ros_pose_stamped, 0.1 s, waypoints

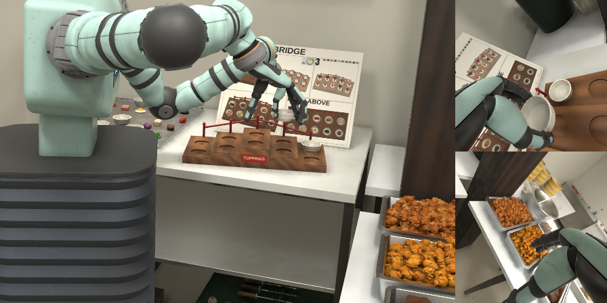R 390 -210 284, 0 0 -100, 100 0 0, 81, tips 13 -10 103, 18 89 104, 3 89 105. L 514 352 130, 0 0 -100, -85 -53 0, 46, tips 13 -9 104, 18 -68 105, 3 -68 105. Base. Camera 188 -1416 641, 9 94 -33, 100 -8 4
right_pose: {position: {x: 0.3897, y: -0.2102, z: 0.2839}, orientation: {x: -0.707, y: -0.707, z: 0.001, w: 0.001}}
right_gripper: {position: 0.0806}
right_thumb: {thumb_x: 0.0126, thumb_y: -0.0103, thumb_z: 0.1033}
right_index: {index_x: 0.0178, index_y: 0.0890, index_z: 0.1043}
right_middle: {middle_x: 0.0034, middle_y: 0.0895, middle_z: 0.1053}
left_pose: {position: {x: 0.5139, y: 0.3518, z: 0.1303}, orientation: {x: -0.874, y: 0.487, z: 0.002, w: 0.001}}
left_gripper: {position: 0.0460}
left_thumb: {thumb_x: 0.0130, thumb_y: -0.0094, thumb_z: 0.1044}
left_index: {index_x: 0.0181, index_y: -0.0683, index_z: 0.1051}
left_middle: {middle_x: 0.0028, middle_y: -0.0675, middle_z: 0.1052}
base: {forward: 0.0000, left: 0.0000, turn_left: 0.000}

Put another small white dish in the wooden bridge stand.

right_pose: {position: {x: 0.3891, y: -0.2096, z: 0.2840}, orientation: {x: -0.707, y: -0.707, z: 0.000, w: 0.000}}
left_pose: {position: {x: 0.5427, y: 0.3241, z: 0.1196}, orientation: {x: -0.880, y: 0.475, z: -0.001, w: 0.000}}
left_gripper: {position: 0.0312}
left_thumb: {thumb_x: 0.0136, thumb_y: -0.0197, thumb_z: 0.1036}
left_index: {index_x: 0.0177, index_y: -0.0615, index_z: 0.1045}
left_middle: {middle_x: 0.0032, middle_y: -0.0636, middle_z: 0.1044}
base: {forward: 0.0000, left: 0.0001, turn_left: -0.001}
